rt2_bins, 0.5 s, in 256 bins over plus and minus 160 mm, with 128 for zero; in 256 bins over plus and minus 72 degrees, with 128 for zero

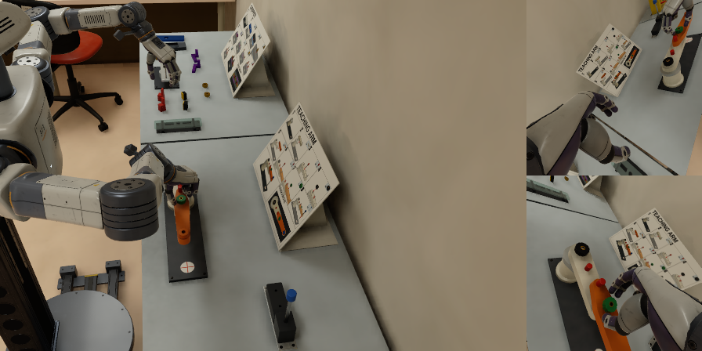R 444 -39 179, 0 -1 -100, 78 63 -1, 36, tips 15 21 124, 24 72 125, 6 72 125, -10 41 64, -21 39 57. L 421 410 305, 0 0 -100, -82 58 0, 65, tips 15 -7 125, 24 -87 126, 7 -87 126, -10 -41 66, -22 -39 60. Base. Camera 430 -1038 1119, 18 73 -65, 98 -20 6

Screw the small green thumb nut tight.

0 127 128 128 128 128 172 158 128 128 128 128 128 128 128 128 128 128 127 129 128 128 129 128 128 128 128 128 128 84 128 128 128 128 128 128 128 128 128 128 128 128 128 128 128 128 128 128
